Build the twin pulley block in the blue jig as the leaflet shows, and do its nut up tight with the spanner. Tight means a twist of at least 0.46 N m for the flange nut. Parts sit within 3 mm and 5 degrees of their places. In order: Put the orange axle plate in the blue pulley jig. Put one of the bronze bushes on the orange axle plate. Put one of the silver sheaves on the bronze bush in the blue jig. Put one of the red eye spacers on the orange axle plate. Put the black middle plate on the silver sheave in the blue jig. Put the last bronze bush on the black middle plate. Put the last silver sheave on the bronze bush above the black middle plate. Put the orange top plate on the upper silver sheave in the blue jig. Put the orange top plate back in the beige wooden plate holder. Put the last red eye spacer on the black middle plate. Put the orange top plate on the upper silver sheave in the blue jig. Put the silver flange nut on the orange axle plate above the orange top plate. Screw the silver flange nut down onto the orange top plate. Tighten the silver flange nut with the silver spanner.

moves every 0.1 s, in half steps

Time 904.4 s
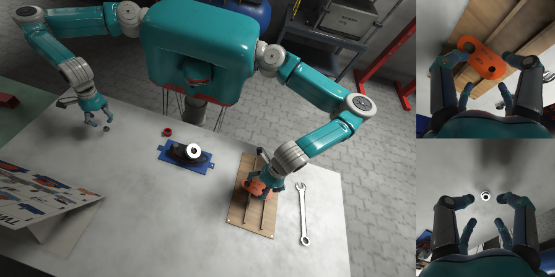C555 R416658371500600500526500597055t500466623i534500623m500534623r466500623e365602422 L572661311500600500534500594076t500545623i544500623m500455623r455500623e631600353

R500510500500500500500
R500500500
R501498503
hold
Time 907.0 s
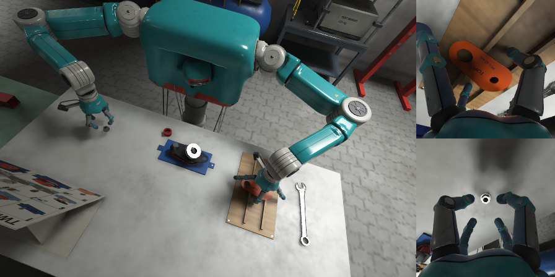C555 R416660371500600500526500597055t500466623i534500623m500534623r466500623e365603422 L571670312500600500536500593087t500553624i595500610m500453623r407500612e630605353

Lt500495500
Lt500496499r498500498
Li503500497r497500497
Lt500499500r497500497
Lt500494500i502500498m500509500r497500497
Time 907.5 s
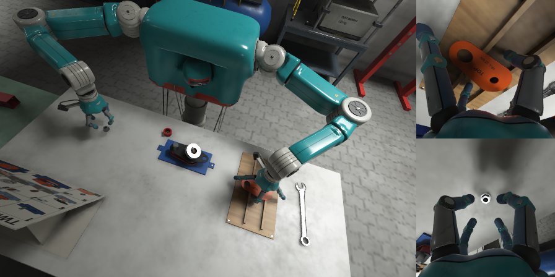C555 R416660371500600500526500597055t500466623i534500623m500534623r466500623e365603422 L571670312500600500536500593081t500548623i594500611m500453623r407500611e630605353

Lt500488501m500512500
Lt500488500m500512500r497500497
Lt500489500m500505500
Lt500494500m500505500
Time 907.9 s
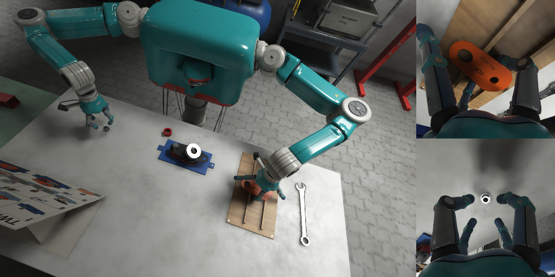C555 R416660371500600500526500597055t500466623i534500623m500534623r466500623e365603422 L571670312500600500536500593059t500536623i594500611m500464624r407500612e630605353

Lt500497499m500506499r497500497
Lt500493498i500500499m500515496r499500499
Lt500487495i497500502m500523492r502500501
Lt500486495i495500504r504500503
Lt500484495i496500503m500522493r504500503
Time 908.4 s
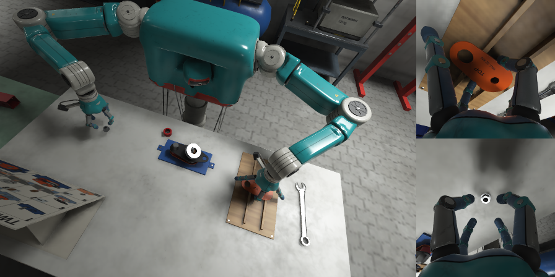C555 R416660371500600500526500597055t500466623i534500623m500534623r466500623e365603422 L571670312500600500536500593055t500535623i589500615m500466623r411500615e630605353

Li497500502m500521493r503500502
Li498500501
hold
R502510501t500504500i496500500m500495500r505500500 L499488502
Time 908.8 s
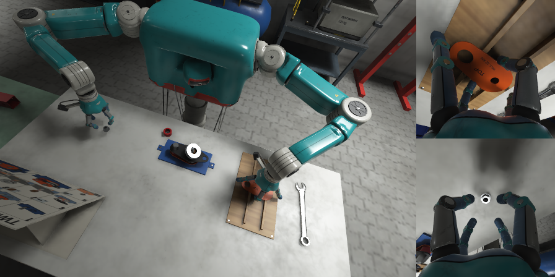C555 R416660371500600500526500597055t500466623i534500623m500534623r466500623e365603422 L571670312500600500536500593055t500534623i582500619m500466623r417500619e630605353

R503532502 L499474502
R502544504t500504500m500495500 L498454503
R501542503t500504500i496500500m500495500r505500500 L495434504
R501532503t500504500i496500500 L483422510
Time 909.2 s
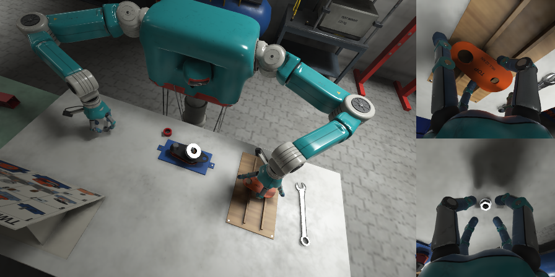C555 R416669371500600500526500597045t500470623i530500623m500529623r471500623e366608422 L571661312500600500536500593055t500534623i581500620m500466623r417500619e630601353

R501522503t500503499i495500499m500494498r505500498 L466414518500498500500i503500498r498500499e486466485
R499514502t500502500i498500500m500499500r501500500 L446424526
Rt500503500i496500499m500494499r505500499 L426442537
R499500502t500508497i489500496m500488496r512500496 L412462547502498501500
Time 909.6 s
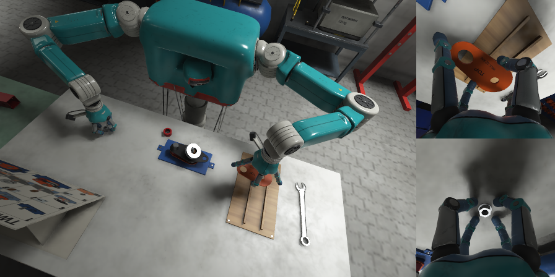C555 R416673371500600500526500597039t500474622i526500622m500525622r474500622e366610422 L562647316500600499535501594055t500534623i581500620m500466623r417500619e625596348

Rt500501500i498500500m500498500r502500500 L407478548
Rt500497501i503500501m500505501r496500501 L406488549500498500500
Rt500495502i506500503 L404494548500498500500
L405496546500498500500
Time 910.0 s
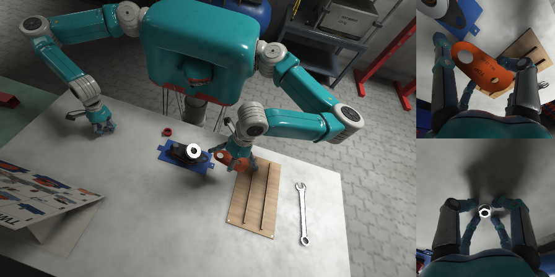C555 R416673371500600500526500597036t500474623i525500622m500524622r476500622e366610423 L538643327500600500534500594055t500534623i581500620m500466623r416500618e609600337

Ri502500501r498500501 L406496545500498500500
R502496501 L406496545500498500500
L404496548499498502500
L407498548501498503500
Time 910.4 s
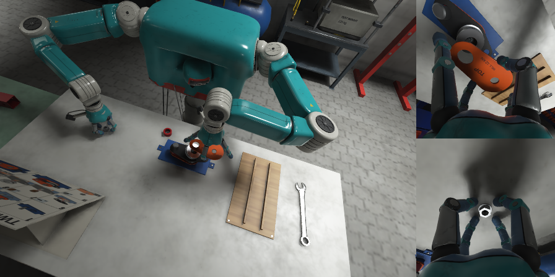C555 R416673371500600500526500597039t500474623i526500623m500526623r474500623e366610422 L517643337500600500532501595055t500534623i581500620m500466623r416500618e588602329

L415504546502498501500
L436518536
L466538521
L488536506
